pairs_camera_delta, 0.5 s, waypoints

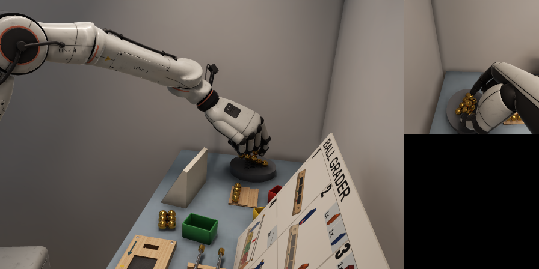R 138 40 1024, 24 68 69, 85 20 -48, 33, tips 21 29 177, 21 104 178, 9 64 89, -14 61 80, -31 60 72. Base. Camera 484, 3 -93 -37

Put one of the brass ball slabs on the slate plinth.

position x=+16 y=-1 z=-4 rotation rx=+4.6 ry=+9.2 rz=+0.8 grip=-15 thumb thumb_x=+2 thumb_y=+22 thumb_z=-5 index index_x=+3 index_y=-21 index_z=-5 middle middle_x=+0 middle_y=+0 middle_z=+0 ring ring_x=+0 ring_y=+0 ring_z=+0 little little_x=+1 little_y=+0 little_z=+0 | base forward=+0 left=+0 turn_left=+0.0
